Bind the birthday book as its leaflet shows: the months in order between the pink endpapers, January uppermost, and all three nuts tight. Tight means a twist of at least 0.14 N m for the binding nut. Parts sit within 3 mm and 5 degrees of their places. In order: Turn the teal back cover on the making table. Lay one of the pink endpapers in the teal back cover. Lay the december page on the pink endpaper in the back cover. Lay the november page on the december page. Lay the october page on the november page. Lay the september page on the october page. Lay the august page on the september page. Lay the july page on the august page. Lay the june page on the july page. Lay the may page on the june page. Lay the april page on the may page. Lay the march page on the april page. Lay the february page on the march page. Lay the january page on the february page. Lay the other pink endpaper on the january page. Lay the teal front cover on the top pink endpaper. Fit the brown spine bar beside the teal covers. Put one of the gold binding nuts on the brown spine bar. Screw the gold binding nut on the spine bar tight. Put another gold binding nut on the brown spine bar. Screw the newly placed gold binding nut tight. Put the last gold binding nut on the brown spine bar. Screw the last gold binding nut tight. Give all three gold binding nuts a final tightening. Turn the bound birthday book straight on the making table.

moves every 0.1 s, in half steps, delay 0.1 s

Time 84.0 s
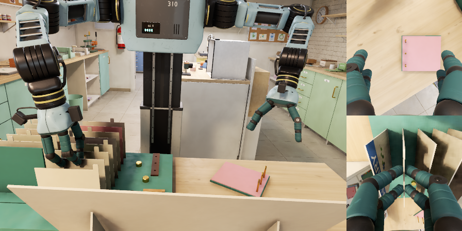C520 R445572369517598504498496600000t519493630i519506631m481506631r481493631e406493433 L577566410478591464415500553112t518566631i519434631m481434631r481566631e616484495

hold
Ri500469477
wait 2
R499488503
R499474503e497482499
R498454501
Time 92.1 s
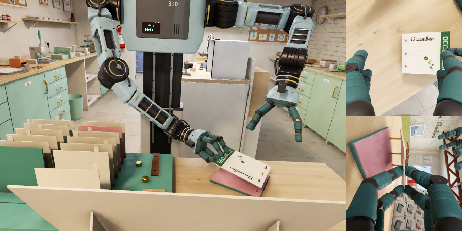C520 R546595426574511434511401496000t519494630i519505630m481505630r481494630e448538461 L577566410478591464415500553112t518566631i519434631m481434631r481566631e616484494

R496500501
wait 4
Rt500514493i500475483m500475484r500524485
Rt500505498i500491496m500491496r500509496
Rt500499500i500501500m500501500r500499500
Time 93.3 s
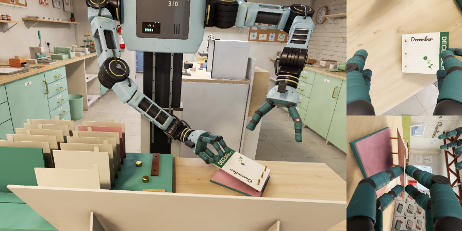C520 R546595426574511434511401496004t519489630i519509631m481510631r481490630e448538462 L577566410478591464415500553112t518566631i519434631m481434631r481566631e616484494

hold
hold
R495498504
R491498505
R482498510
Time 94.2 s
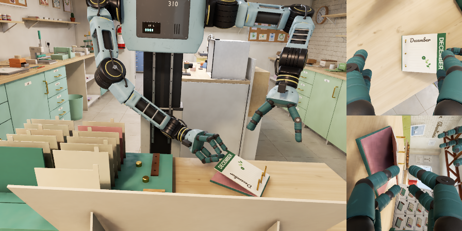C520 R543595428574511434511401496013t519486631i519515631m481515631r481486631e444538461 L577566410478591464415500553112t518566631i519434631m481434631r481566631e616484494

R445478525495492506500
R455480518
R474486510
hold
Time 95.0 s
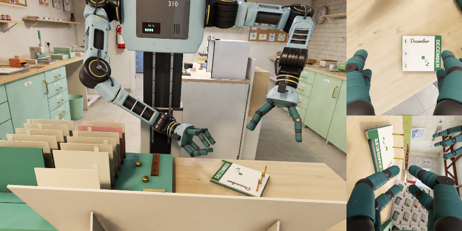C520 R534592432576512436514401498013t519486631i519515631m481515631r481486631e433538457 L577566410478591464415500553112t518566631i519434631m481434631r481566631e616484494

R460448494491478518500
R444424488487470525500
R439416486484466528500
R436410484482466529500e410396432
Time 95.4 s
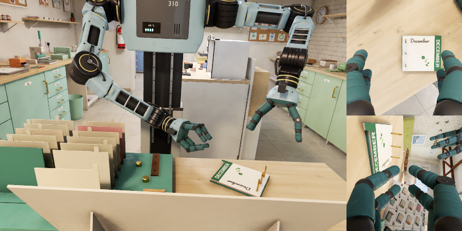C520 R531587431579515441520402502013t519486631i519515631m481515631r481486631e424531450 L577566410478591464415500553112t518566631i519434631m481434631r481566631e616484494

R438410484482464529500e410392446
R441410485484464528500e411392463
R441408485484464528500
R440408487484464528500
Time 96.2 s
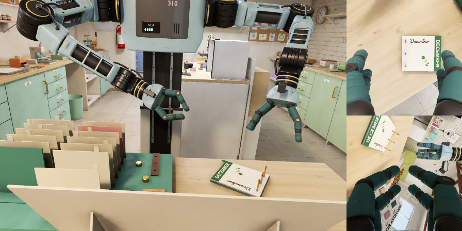C520 R509558426589537471545418535013t519486631i519515631m481515631r481486631e397494437 L577566410478591464415500553112t518566631i519434631m481434631r481566631e616484494

R409444491484464530500
R399456492484464530500
R388468491484464530500e410482587
R378480492484464530500
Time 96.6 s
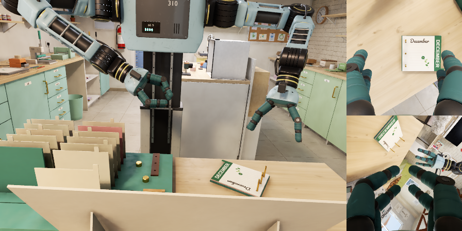C520 R495549425586549485550430551013t519486631i519515631m481515631r481486631e385479445 L577566410478591464415500553112t518566631i519434631m481434631r481566631e616484494

R370490492484464530500
R368496493485464532500
R368496493484464530500
R367498491483464533500
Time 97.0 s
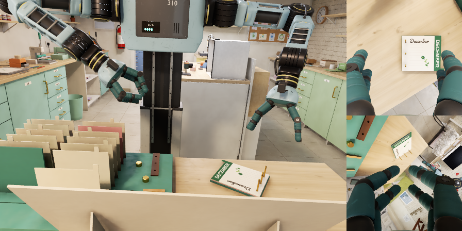C520 R474547423578562496548444567013t519486631i519515631m481515631r481486631e371480460 L577566410478591464415500553112t518566631i519434631m481434631r481566631e616484494

R368502493485464532500
R366504494485464532500
R367504495485464532500
R367502495484464530500
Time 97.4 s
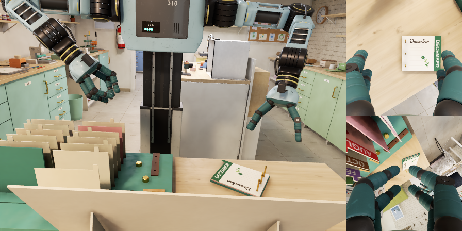C520 R452547421566575504542459581013t519486631i519515631m481515631r481486631e366480471 L577566410478591464415500553112t518566631i519434631m481434631r481566631e616484494

R367500495485466532500
R367498497485466532500
R369498497483466533500
R369502497483464533500
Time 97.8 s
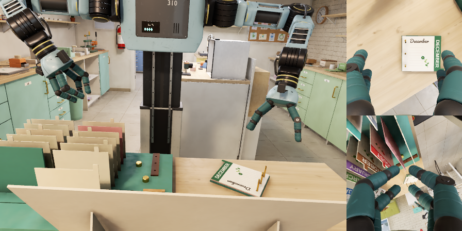C520 R430547420552585508531473591013t519486631i519515631m481515631r481486631e363480479 L577566410478591464415500553112t518566631i519434631m481434631r481566631e616484494

R374512498485464532500
R390528497487466531500
R407542498486468529500
R429552499487472527500
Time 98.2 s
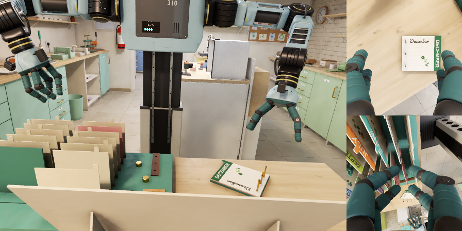C520 R409549419535593508515486598013t519486631i519515631m481515631r481486631e362481484 L577566410478591464415500553112t518566631i519434631m481434631r481566631e616484494

R446554500489476524500
R458550500491480519500
R468542499492484515500
R481526500
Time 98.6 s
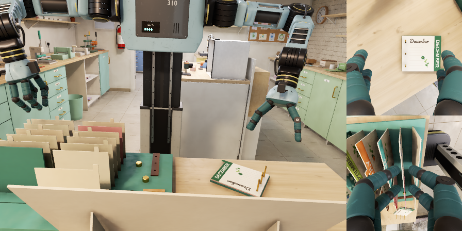C520 R399558418522597506502494600013t519486631i519515631m481515631r481486631e362482484 L577566410478591464415500553112t518566631i519434631m481434631r481566631e616484494

hold
R496504501
hold
hold
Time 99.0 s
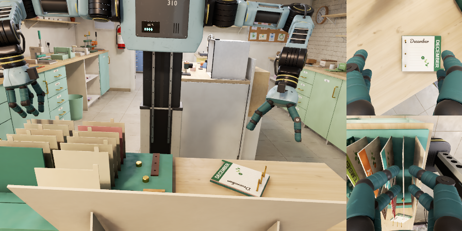C520 R396561418518598504498496600013t519486631i519515631m481515631r481486631e362482484 L577566410478591464415500553112t518566631i519434631m481434631r481566631e616484494

hold
R501504502
R501512502
R501520502
R499526504
R499532504
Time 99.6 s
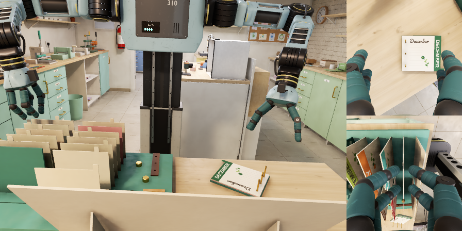C520 R396563418518598504498496600013t519486631i519515631m481515631r481486631e362483483 L577566410478591464415500553112t518566631i519434631m481434631r481566631e616484494

R499534504
R499534503
R499530503
R499524503
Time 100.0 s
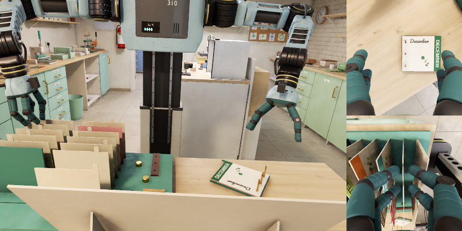C520 R396569418518598505498496600013t519486631i519515631m481515631r481486631e363483481 L577566410478591464415500553112t518566631i519434631m481434631r481566631e616484494

R501518504
R501510504
hold
hold
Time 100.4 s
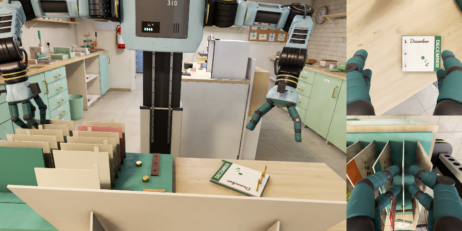C520 R396572418518598504498496600013t519486631i519515631m481515631r481486631e363484480 L577566410478591464415500553112t518566631i519434631m481434631r481566631e616484494

hold
hold
R501500502
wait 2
R501500502t500505500i500495500m500495500r500504500
hold
Rt500505500i500495500m500495500
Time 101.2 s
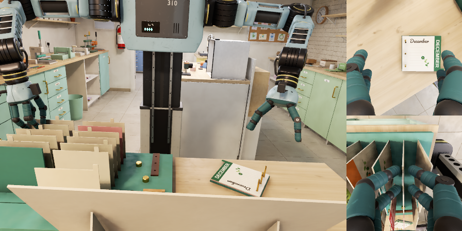C520 R396573418518598504498496600008t519488631i519513631m481513631r481487631e363484480 L577566410478591464415500553112t518566631i519434631m481434631r481566631e616484494

Rt500505500i500495500m500495500r500504500
Rt500505500i500495500m500495500r500504500
Rt500504500i500495500m500495500r500504500
Rt500499500i500500499m500499500r500504501
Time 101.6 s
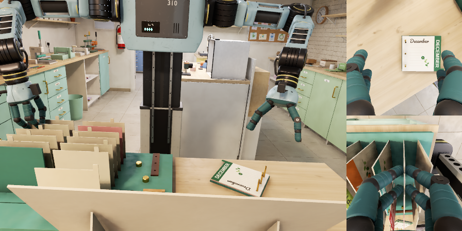C520 R396573418518598504498496600000t519493631i519508632m481508632r481492631e363484480 L577566410478591464415500553112t518566631i519434631m481434631r481566631e616484494

Rt500505498i500493497m500493497r500505498
Rt500514493i500480489m500480489r500518490
Rt500522487i500469480m500469479r500529480
Rt500523485i500466476m500466475r500531477
Rt500522486m500467476
R501496502r500530478
R501486502
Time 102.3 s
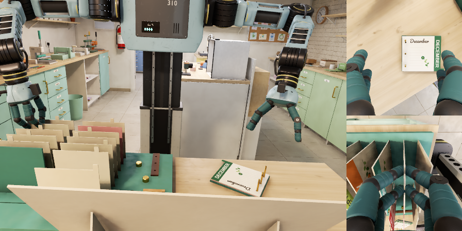C520 R396573418518598504498496600000t519495630i519506631m481506631r481494630e363484480 L577566410478591464415500553112t518566631i519434631m481434631r481566631e616484494

R501472502
R501454502
R501434502
R500412500
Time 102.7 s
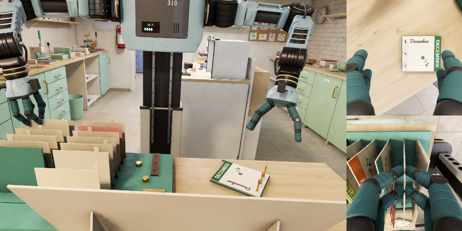C520 R396568418518598504498496600000t519495630i519506631m481506631r481494630e363483482 L577566410478591464415500553112t518566631i519434631m481434631r481566631e616484494

R501392497
R501374497
R502362499
R502356499
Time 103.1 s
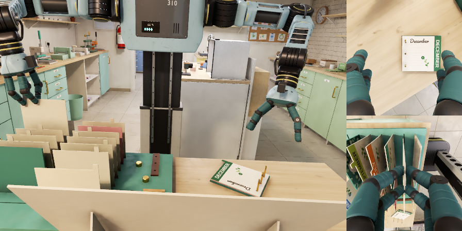C520 R396550418518598503498497600000t519495630i519506631m481506631r481494630e362482486 L577566410478591464415500553112t518566631i519434631m481434631r481566631e616484494

R504358501502502499500
R525378500506508494500
R554402500510516486500
R586438500514524477500
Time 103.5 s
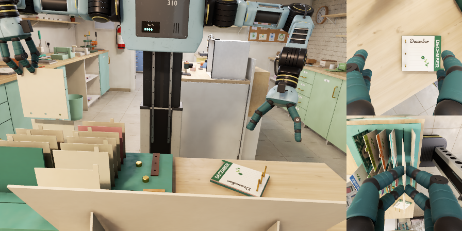C520 R398528417519598504501496600000t519495630i519506631m481506631r481495630e362480487 L577566410478591464415500553112t518566631i519434631m481434631r481566631e616484494

R609466502514530472500
R621488504516532470500
R625496505517534467500e509486468 Le499502498
R626498507519536467500
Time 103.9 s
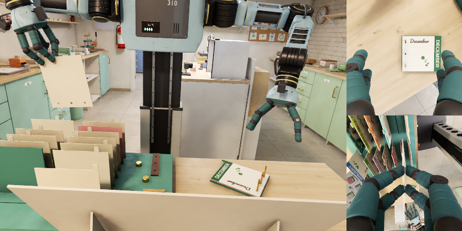C520 R413522417532595507514488598000t519495630i519506631m481506631r481495630e363478482 L577566410478591464415500553112t518566631i519434631m481434631r481566631e616484494

R625498505519536467500
R622502508517538467500
R620508509517536467500t500520488
R616512508516536466500
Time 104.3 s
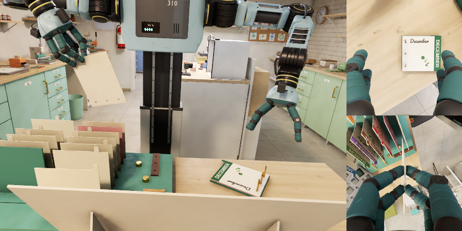C520 R437522418551586508532473591000t519495630i519506631m481506631r481495630e364476476 L577566410478591464415500553112t518566631i519434631m481434631r481566631e616484494

R613514507516536466500
R613518505516538466500e513500469
R611524505516538466500
R609530506517538467500
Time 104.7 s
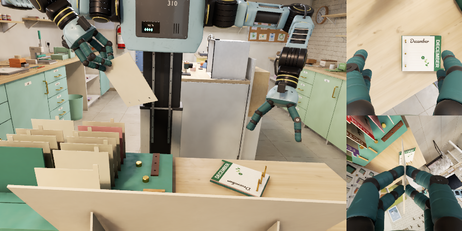C520 R454524419565576505542459581000t519495630i519506631m481506631r481495630e366477472 L577566410478591464415500553112t518566631i519434631m481434631r481566631e616484494

R605534509517538467500
R602538512517536467500
R600542513516536466500
R599548515515538466500
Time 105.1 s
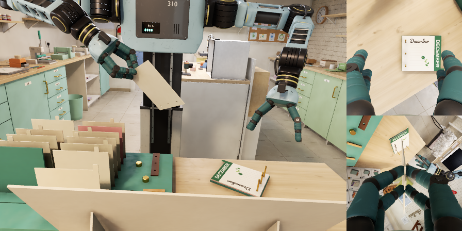C520 R474530420579562496549442565000t519495630i519506631m481506631r481495630e369477465 L577566410478591464415500553112t518566631i519434631m481434631r481566631e616484494

R600554517516538466500
R599558523516536466500e594452391
R596562527517536467500e614460383
R592572526516536470500e612512396
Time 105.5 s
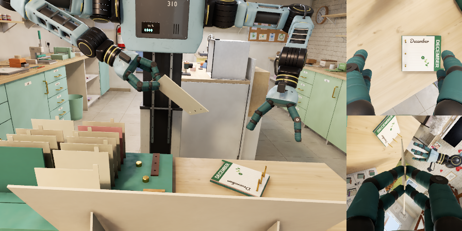C520 R492539423587546484548427548000t519495630i519506631m481506631r481495630e377477452 L577566410478591464415500553112t518566631i519434631m481434631r481566631e616484494

R587580525516538472500e593590427
R587588531516538472500e575652458
R587592536516538470500
R585594538516538470500
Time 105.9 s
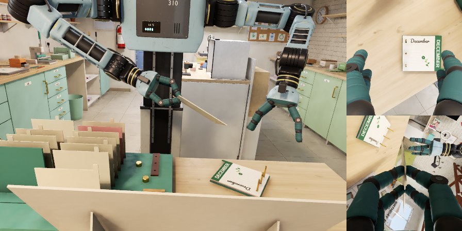C520 R508551426589534470543415531000t519495630i519506631m481506631r481495630e394485438 L577566410478591464415500553112t518566631i519434631m481434631r481566631e616484494

R586594540516538470500
R589594544518538469500
R591596543518538469500
R593598542517538467500e619636572
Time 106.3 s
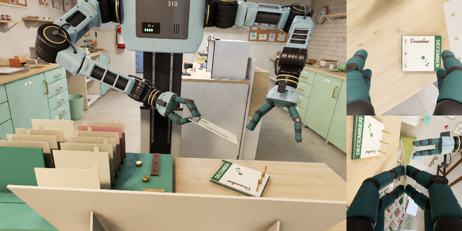C520 R521565431587524456534407517000t519495630i519506631m481506631r481495630e408513440 L577566410478591464415500553112t518566631i519434631m481434631r481566631e616484494

R594598538516536470500
R592590526514532472500
R588578508512526479500
R577558491510520484500t500520489i500466475m500467475
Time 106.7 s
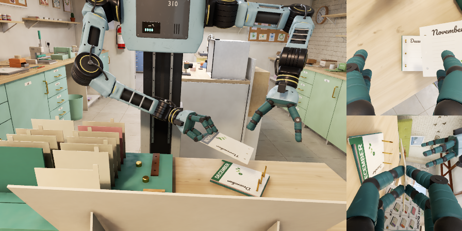C520 R538582436579513440517402502000t519495630i519506631m481506631r481495630e428534452 L577566410478591464415500553112t518566631i519434631m481434631r481566631e616484494

R563542480507514489500
R546528479
R531518484503504497500
R517508493
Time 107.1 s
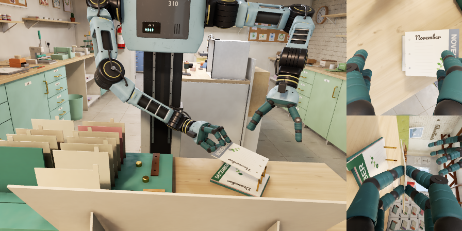C520 R548589433575510435511401497000t519495630i519506631m481506631r481495630e444539462 L577566410478591464415500553112t518566631i519434631m481434631r481566631e616484494

hold
hold
hold
hold
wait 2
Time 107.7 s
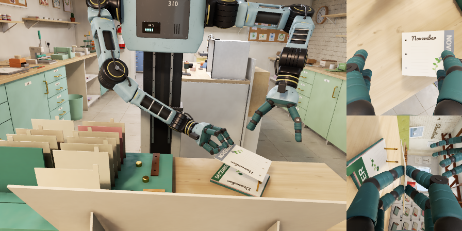C520 R550590432575511434511401496000t519495630i519506631m481506631r481495630e447539463 L577566410478591464415500553112t518566631i519434631m481434631r481566631e616484494

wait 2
R496502499
R495504497502502499500
R495506497
R497506497
hold
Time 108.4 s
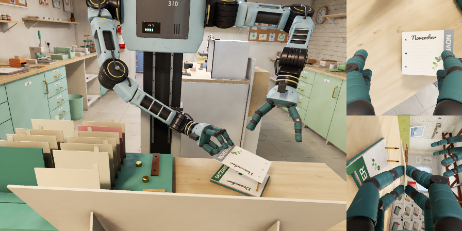C520 R550591431574511434511401495000t519495630i519506631m481506631r481495630e447539463 L577566410478591464415500553112t518566631i519434631m481434631r481566631e616484494

hold
hold
R497498503
hold
hold
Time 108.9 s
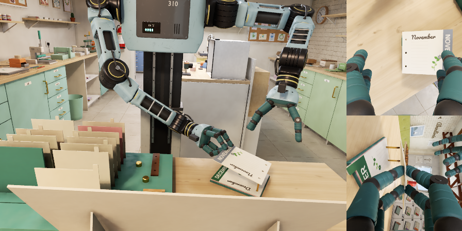C520 R550591431574511434511401495000t519495630i519506631m481506631r481495630e447539463 L577566410478591464415500553112t518566631i519434631m481434631r481566631e616484494

R499498503
hold
hold
R499498503
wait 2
R499498503498498501500
R501498502
hold
